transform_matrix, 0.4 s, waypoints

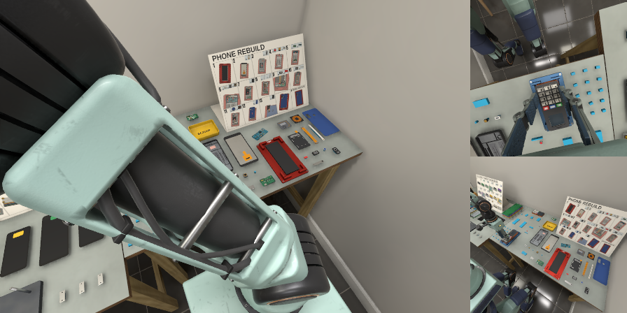R 319 150 52, 0 0 -100, 2 100 0, 51. Base. Camera -13 101 659, 55 -28 -78, -45 -89 0
matrix: -1.000 0.016 0.001 0.319 0.016 1.000 0.004 0.150 -0.001 0.004 -1.000 0.052; gripper: 0.051
base: 0.000 0.000 0.000

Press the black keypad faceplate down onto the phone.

matrix: -1.000 0.016 0.001 0.347 0.016 1.000 0.003 0.149 -0.001 0.004 -1.000 0.052
